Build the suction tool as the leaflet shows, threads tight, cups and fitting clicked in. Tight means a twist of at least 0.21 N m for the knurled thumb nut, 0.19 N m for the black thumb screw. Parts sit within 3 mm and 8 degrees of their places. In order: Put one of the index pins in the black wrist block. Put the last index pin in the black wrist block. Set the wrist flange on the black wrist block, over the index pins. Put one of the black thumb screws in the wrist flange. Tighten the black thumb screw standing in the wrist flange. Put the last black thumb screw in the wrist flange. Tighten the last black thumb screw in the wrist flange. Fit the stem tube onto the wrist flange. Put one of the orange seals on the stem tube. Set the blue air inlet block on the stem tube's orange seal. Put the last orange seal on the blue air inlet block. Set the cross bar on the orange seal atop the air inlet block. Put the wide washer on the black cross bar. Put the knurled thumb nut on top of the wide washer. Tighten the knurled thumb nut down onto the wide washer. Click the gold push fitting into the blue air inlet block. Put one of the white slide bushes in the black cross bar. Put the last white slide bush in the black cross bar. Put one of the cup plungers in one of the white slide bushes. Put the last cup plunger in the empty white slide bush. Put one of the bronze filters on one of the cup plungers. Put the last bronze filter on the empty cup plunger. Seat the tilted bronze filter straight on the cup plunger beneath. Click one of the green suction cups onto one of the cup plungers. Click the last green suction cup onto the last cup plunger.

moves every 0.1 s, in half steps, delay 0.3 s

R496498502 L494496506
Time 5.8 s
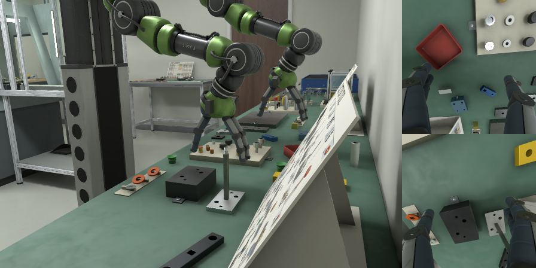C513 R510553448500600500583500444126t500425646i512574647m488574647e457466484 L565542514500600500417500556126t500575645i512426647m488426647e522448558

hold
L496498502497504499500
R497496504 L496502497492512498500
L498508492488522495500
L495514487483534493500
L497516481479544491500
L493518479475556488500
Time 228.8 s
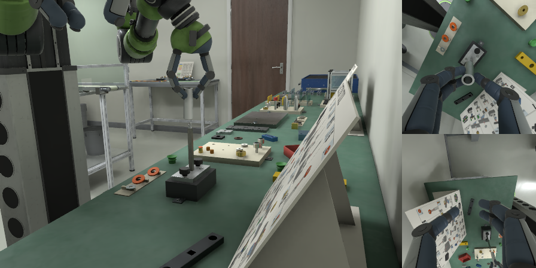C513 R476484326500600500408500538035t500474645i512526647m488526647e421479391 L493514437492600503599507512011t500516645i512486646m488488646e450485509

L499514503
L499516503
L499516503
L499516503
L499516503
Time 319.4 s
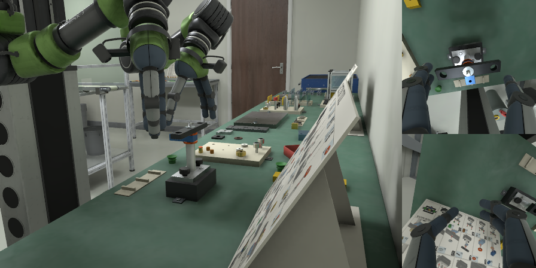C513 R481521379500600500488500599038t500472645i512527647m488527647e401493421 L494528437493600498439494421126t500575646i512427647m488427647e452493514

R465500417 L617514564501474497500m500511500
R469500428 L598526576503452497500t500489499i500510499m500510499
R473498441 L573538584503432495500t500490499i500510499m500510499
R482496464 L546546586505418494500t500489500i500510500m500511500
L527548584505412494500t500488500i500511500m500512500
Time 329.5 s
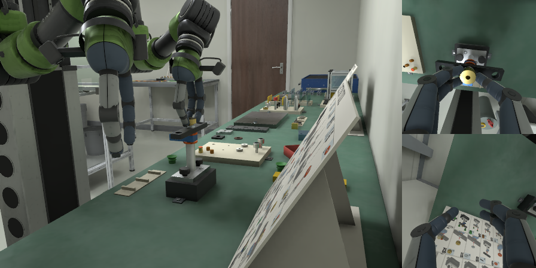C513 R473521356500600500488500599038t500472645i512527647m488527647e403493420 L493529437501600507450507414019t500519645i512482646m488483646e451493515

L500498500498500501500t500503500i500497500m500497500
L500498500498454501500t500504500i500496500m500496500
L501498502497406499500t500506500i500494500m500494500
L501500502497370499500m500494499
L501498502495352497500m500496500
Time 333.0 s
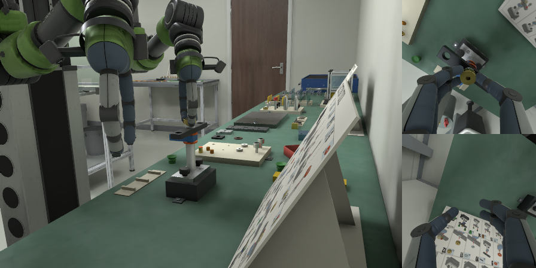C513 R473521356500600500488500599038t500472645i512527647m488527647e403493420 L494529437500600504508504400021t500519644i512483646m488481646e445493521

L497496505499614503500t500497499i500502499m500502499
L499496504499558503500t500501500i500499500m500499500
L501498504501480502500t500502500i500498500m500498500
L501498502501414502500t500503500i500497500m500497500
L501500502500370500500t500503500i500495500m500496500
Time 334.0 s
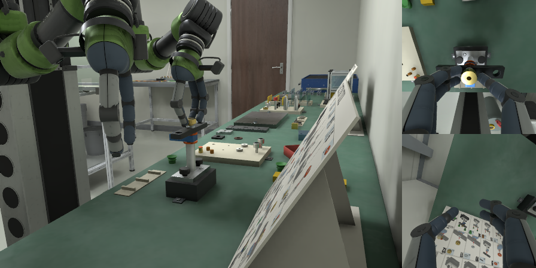C513 R473521356500600500488500599038t500472645i512527647m488527647e403493420 L494529437501600505458505409031t500525645i512478646m488476646e449493517

Li500501500m500501500
L498498501499500498500t500495498i500504499m500504498
L499500503500546500500t500490496i500508497m500509497
L499500503500594500500t500485494i500512496m500513496
L499500503500632500500t500489496i500509497m500510497
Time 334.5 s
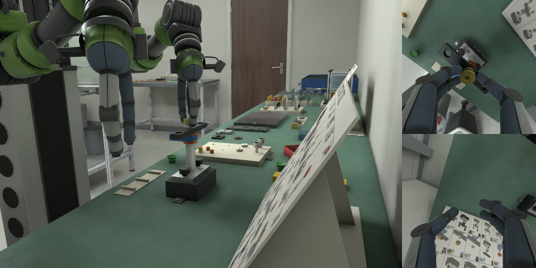C513 R473521356500600500488500599038t500472645i512527647m488527647e403493420 L494529437499600504526504404027t500523646i512479647m488478647e445493522

L499500503498650501500t500488496i500508498m500510497
L499500503498658501500t500487495i500508497
L499498504499654503500t500490497i500506498m500507498
L499498504499614503500t500497499i500502499m500502499
L499498504499558503500t500501500i500499500m500499500
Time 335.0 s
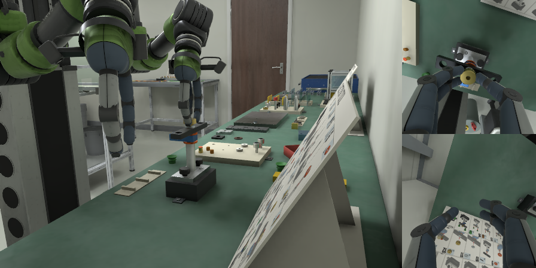C513 R472521356500600500488500599038t500472645i512527647m488527647e403493420 L493529437502600505469505405020t500519644i512483645m488481646e448493518

L501498504499480503500t500502500i500497500m500498500
L501498504500416500500t500502500i500496500m500496500
L501498502500372500500t500503500i500495500m500496500
L501498502500352500500
L500498500497344499500i500498500m500498500
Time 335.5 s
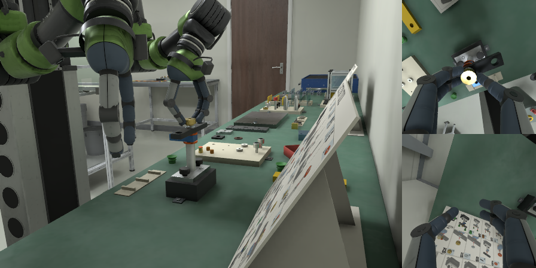C513 R473521356500600500488500599038t500472645i512527647m488527647e403493420 L493529437503600502419504442024t500522644i512482645m488480646e453492512

L500498500497350499500i500498500m500498500
L499498498495390497500t500501500i500498500
L499498498495436497500i500498501
Lt500502501i500498501m500499501
L498500501i500498501
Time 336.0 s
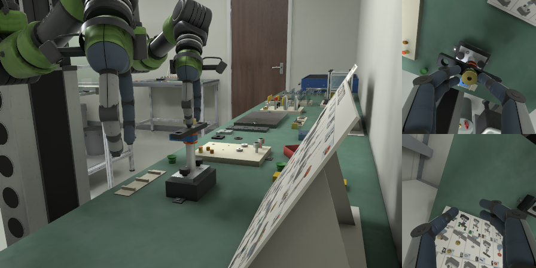C513 R473521356500600500488500599038t500472645i512527647m488527647e403493420 L494529437499600505500505400031t500525645i512477645m488476646e446493520

Lm500499500
Lt500501500
Lt500496500i500504500m500505500
Lt500495500i500505500
L497498503i500505500
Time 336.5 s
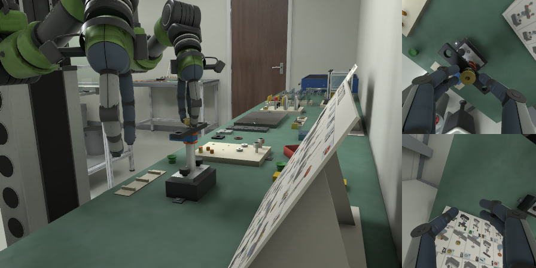C513 R473521356500600500488500599038t500472645i512527647m488527647e403493420 L494529437499600503527503404036t500527645i512474647m488474646e444493523

L497498503500502500500t500495500i500505500m500505500
L497498503500510500500t500494498i500505499m500506499
L496500501502548499500t500486494i500510496m500512496
L496500501502594499500t500490495i500507497m500508496
L494500502500632500500t500491497i500506498m500508497
L494498502498650501500t500489497i500506499m500509498
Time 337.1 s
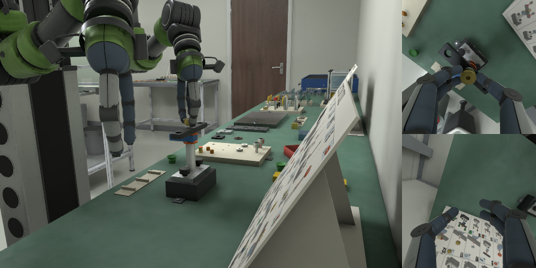C513 R473521356500600500488500599038t500472645i512527647m488527647e403493420 L494529437499600503526503403023t500521645i512481646m488480647e444493523

L495498504499658503500t500484494i500510497m500512496
L495498504499652503500t500486495i500509497m500510497
L495498504499612503500t500496499i500503499m500503499
L497498503499556503500t500501500i500499500m500499500
L499498503499478503500t500503500i500498500m500497500
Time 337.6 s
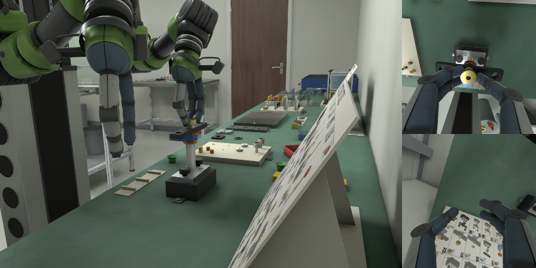C513 R473521356500600500488500599038t500472645i512527647m488527647e403493420 L493529437503600504449505414020t500520644i512483646m488481646e449493516

L501500502500414500500t500504500i500497500m500497500
L501500502500370500500t500504500i500496500m500496500
L501500502500350500500
L502498499497344499500i500496500
L504498499497348499500t500498501i500503501m500504500
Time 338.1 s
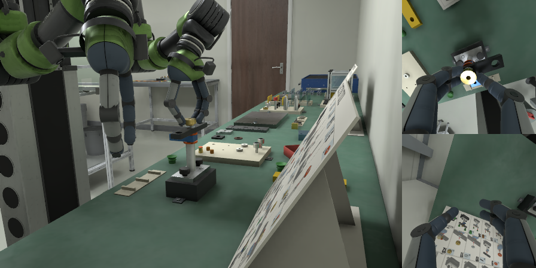C513 R473521356500600500488500599038t500472645i512527647m488527647e403493420 L493529437503600503427504432026t500523644i512481646m488479646e452493513

L501496497495390497500t500497501
L501496497495436497500
Lt500497499i500502499
L498496501499500498500t500488496i500509497m500509497
L498498501499546498500t500481493i500514495m500516495
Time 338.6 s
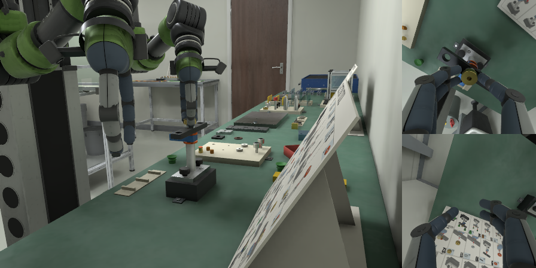C513 R473521356500600500488500599038t500472645i512527647m488527647e403493420 L494529437498600505516505401028t500524645i512479647m488479646e445493522

L496498501500594500500t500485495i500512496m500513496
L496498501500632500500m500513496
L496496501500650500500m500512496
L497496503498658501500
L497496503499652503500t500490496i500507497m500509497
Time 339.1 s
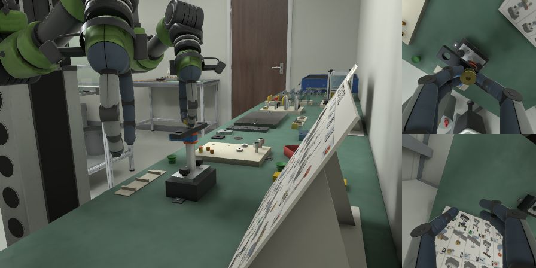C513 R473521356500600500488500599038t500472645i512527647m488527647e403493420 L494529437500600504508504400020t500519644i512483646m488481646e445493522

L497496505499612503500t500496499i500503499m500503499
L497496505499558503500t500501500i500499500m500499500
L499498504499480503500t500502500i500498500m500498500
L499498504500414500500t500503500i500497500m500497500
L499500503500370500500t500503500i500496500m500496500
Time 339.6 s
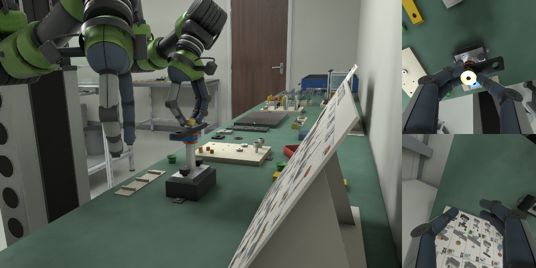C513 R473521356500600500488500599038t500472645i512527647m488527647e403493420 L493529437504600502421504438021t500520644i512483646m488481646e453493512

L499498503500350500500t500505500i500493500m500495500
L498498501498344501500t500505500m500496500
L499498498497350499500t500497501i500503501m500504501
L501498497495390497500t500497501i500503501m500504501
L501498497497436497500t500496500i500504500m500505500
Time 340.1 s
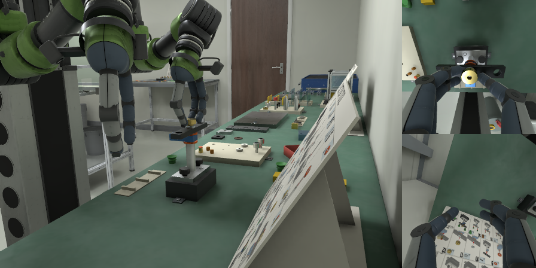C513 R472521356500600500488500599038t500472645i512527647m488527647e403493420 L493529437501600505458505409031t500525645i512478646m488477646e449493517

Lt500495500i500503500m500504500
L498498501499500498500t500493498i500505498m500506498
L499498503500546500500t500486495i500511497m500511496
L497498503500594500500m500511496
L497498503500632500500t500491497i500507498m500509497
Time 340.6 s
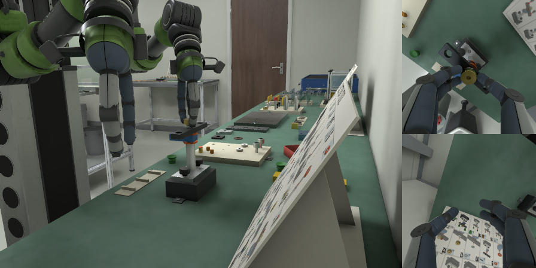C513 R473521356500600500488500599038t500472645i512527647m488527647e403493420 L494529437499600504526504404026t500523645i512480647m488480647e444493523

L495498504498652501500t500490496m500509497
L494498502498660501500t500488496i500507498m500509497
L494498502497654503500t500490497i500505498m500507498
L494498502499614503500t500497499i500502499m500502499
L497498503499556503500t500501500i500499500m500499500
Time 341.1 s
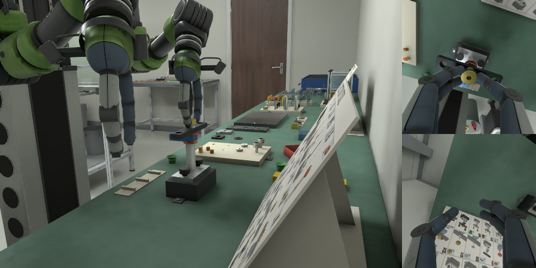C513 R473521356500600500488500599038t500472645i512527647m488527647e403493420 L493529437502600505469505405021t500521645i512484646m488482646e447493519

L499498503501478502500t500503500i500498500m500498500
L499498504501414502500t500504500i500497500m500497500
L501498502500370500500t500504500i500496500m500496500
L501498502498350501500t500504500i500494500m500494500
L501498502497344499500t500502501i500494501
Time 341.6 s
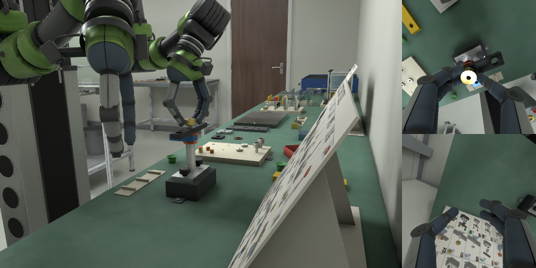C513 R473521356500600500488500599038t500472645i512527647m488527647e403493420 L493529437503600502418504442024t500523645i512482646m488480646e453492512

L502498499497348499500t500497501i500503501m500505500
L501498497497390497500i500504500m500505500
L501498496495436497500t500495500i500505500
L499498498t500496499i500503499m500502499
L498498501497500499500t500488496i500509497m500509497
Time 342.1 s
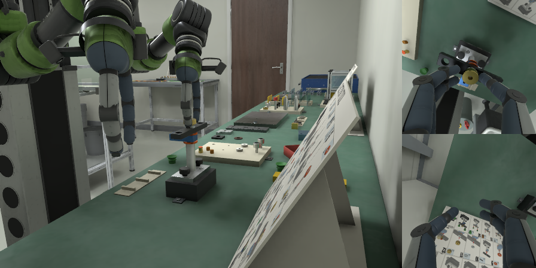C513 R473521356500600500488500599038t500472645i512527647m488527647e403493420 L493529438499600505499505400034t500526645i512476647m488475646e446493521

L497498503499546498500t500481492i500515495m500515495
L497498503500594500500t500481492i500515495m500516495
L497498503500632500500i500513496
L497498503500652500500t500483493i500511496m500513495
L497498503498660501500t500484494m500512496
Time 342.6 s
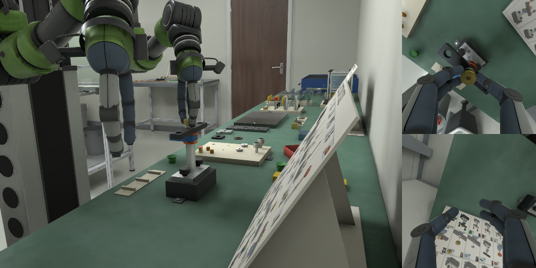C513 R473521356500600500488500599038t500472645i512527647m488527647e403493420 L494529437499600503521503402021t500520644i512483646m488481646e444493523

L497498503498654501500t500488496i500507497m500508497
L497498503497614503500t500496499i500503499m500503499
L497498503499558503500t500501500i500499500m500499500
L499498504499480503500t500502500i500498500m500498500
L499498503501414502500t500503500i500497500m500497500
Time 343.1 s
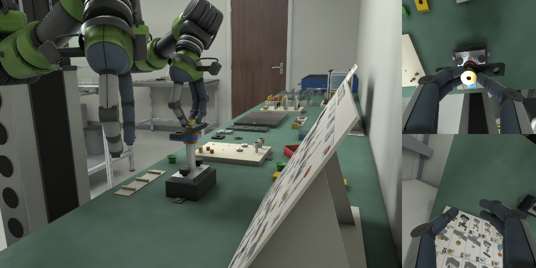C513 R473521356500600500488500599038t500472645i512527647m488527647e403493420 L493529437503600503433505426020t500520644i512484646m488482646e451493514

L499500503500370500500t500504500i500496500m500496500
L498498501500350500500t500505500i500493500m500495500
L500498500499344498500i500494501m500495501
L502496499497350499500t500501501
L501496497495390497500
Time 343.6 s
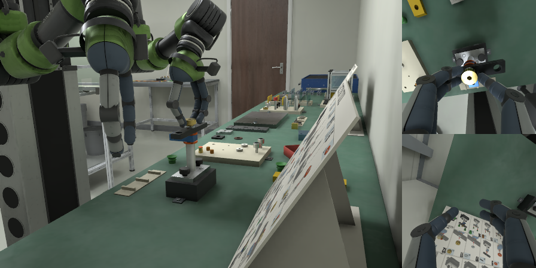C513 R473521356500600500488500599038t500472645i512527647m488527647e403493420 L493529437502600504441504420028t500525645i512480646m488479646e450493515

L501496497495436497500i500499500m500499500
Li500499500
L498498501
hold
hold
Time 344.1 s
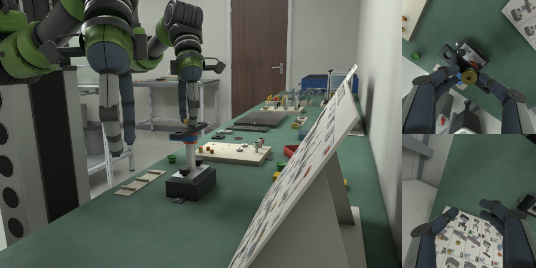C513 R473521356500600500488500599038t500472645i512527647m488527647e403493420 L494529437499600504523504403036t500527646i512475647m488474647e445493522

L496500501t500495500i500504500m500504500
L495502504t500494500i500505500m500505500
L497502503500502500500t500494500i500505500m500505500
L497500503500510500500t500496500i500505500m500505500
L497500503500548500500t500493498i500504499m500504499
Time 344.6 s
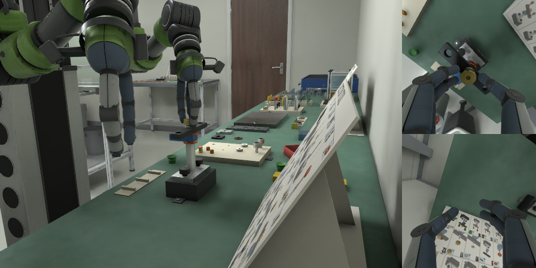C513 R473521356500600500488500599038t500472645i512527647m488527647e403493420 L494529437499600503527503404032t500525646i512476647m488475647e444493523

L497500503500594500500t500487495i500508497m500509497
L497500503500632500500t500491496i500505498m500505498
L495500504500652500500t500491496
L495498506498658501500t500489496i500505498m500505498
L495498506499654503500t500490497
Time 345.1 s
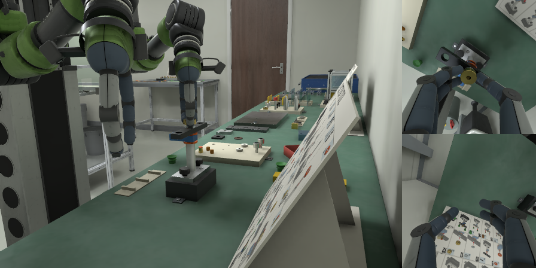C513 R473521356500600500488500599038t500472645i512527647m488527647e403493420 L493530437500600504499504400022t500521645i512482646m488481646e445493522

L497498505499614503500t500497499i500502499m500502499
L497498503499558503500t500501500i500499500m500499500
L499498503501480502500t500503500i500498500m500498500
L499498503501414502500t500503500i500497500m500496500
L499500503500370500500t500504500i500496500m500495500
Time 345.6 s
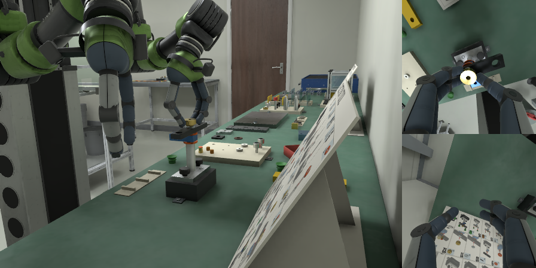C513 R473521356500600500488500599038t500472645i512527647m488527647e403493420 L493530437504600502418504442023t500521645i512481646m488481646e452493513

L501500502500350500500i500496500
L500498500497344499500i500496501m500497501
L501498497497350499500t500497501i500503501m500503501
L501496496495390497500i500503501
Lt500496500i500504500m500505500
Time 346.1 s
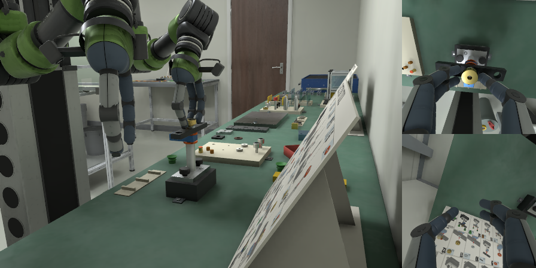C513 R472521356500600500488500599038t500472645i512527647m488527647e403493420 L493530438501600505468505405033t500526645i512477646m488476646e448493517

L498496501t500499500i500501500m500501500
L496498501499500498500t500492497i500506498m500506498
L497498503500546500500t500485494i500512496m500511496
L496500501500594500500t500479491i500516494m500516494
L497498503500632500500m500513495
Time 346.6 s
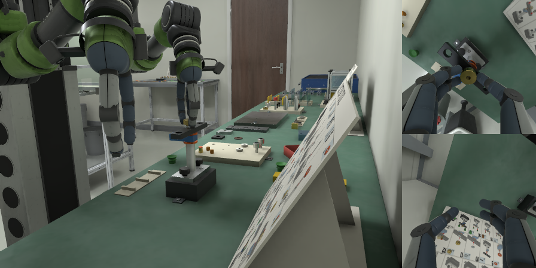C513 R473521356500600500488500599038t500472645i512527647m488527647e403493420 L493530437499600503526504403026t500523646i512479647m488479647e444493523

L497498503498650501500i500514495m500512496
L497498503498658501500
L499498503496654501500t500486495i500511496m500509497
L499496503497614503500t500495499i500504499m500503499
L498496501499558503500t500501500i500499500m500499500
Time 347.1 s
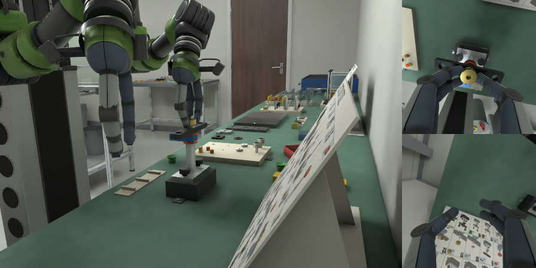C513 R473521356500600500488500599038t500472645i512527647m488527647e403493420 L493530437502600505459505409020t500520644i512482646m488483645e447493519

L500496500501480502500t500502500i500498500m500498500
L500498500500416500500t500503500i500497500m500497500
L500498500500372500500t500503500i500497500m500497500
L499500503500352500500i500497500
L499498503498344501500i500497500m500496500
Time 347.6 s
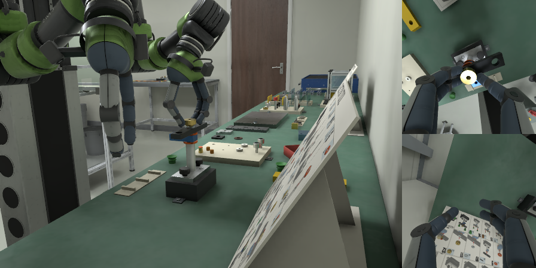C513 R473521356500600500488500599038t500472645i512527647m488527647e403493420 L493530437503600503422504438025t500522644i512480646m488481646e453493512

L501498502497348499500t500498501i500503501m500502501
L500498500495388497500
Lt500497501
Lt500498499i500501499m500501499
L498498501499502498500t500490496i500507497m500506497
